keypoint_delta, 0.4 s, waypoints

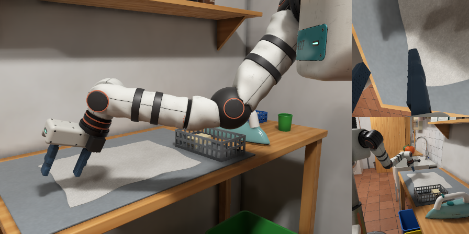R -245 262 648, -45 89 5, 70 32 64, 65. Camera 317, 0 20 98, 100 1 0

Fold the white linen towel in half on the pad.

R489506485594553489613501494
